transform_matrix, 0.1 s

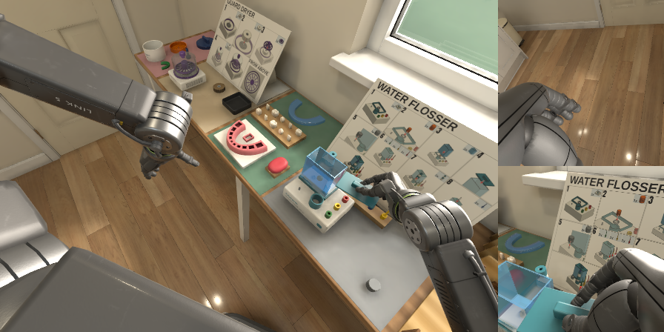R 511 -107 188, 22 60 -77, 94 -35 0, 3, tips 13 27 104, 13 47 105, 5 38 53, -8 34 48, -18 34 44. L 370 305 248, 31 -18 -93, 21 -94 25, 81, tips 13 10 103, 18 -89 104, 3 -89 105, -11 -90 102, -24 -88 86. Base. Camera 122 28 684, 56 22 -80, 37 -93 0
right matrix: 0.273 0.935 0.225 0.511 0.719 -0.354 0.598 -0.107 0.639 -0.001 -0.769 0.188; gripper: 0.003; thumb: 0.013 0.027 0.104; index: 0.013 0.047 0.105; middle: 0.005 0.038 0.053; ring: -0.008 0.034 0.048; little: -0.018 0.034 0.044
left matrix: 0.927 0.213 0.310 0.370 0.277 -0.944 -0.178 0.305 0.254 0.251 -0.934 0.248; gripper: 0.081; thumb: 0.013 0.010 0.103; index: 0.018 -0.089 0.104; middle: 0.003 -0.089 0.105; ring: -0.011 -0.090 0.102; little: -0.024 -0.088 0.086
base: 0.000 0.000 0.000

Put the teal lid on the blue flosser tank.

right matrix: 0.335 0.901 0.275 0.551 0.693 -0.434 0.576 -0.056 0.638 -0.002 -0.770 0.203; gripper: 0.000; thumb: 0.015 0.046 0.098; index: 0.017 0.030 0.097; ring: -0.009 0.035 0.047; little: -0.018 0.035 0.043
left matrix: 0.927 0.212 0.311 0.370 0.276 -0.944 -0.179 0.305 0.255 0.252 -0.934 0.248
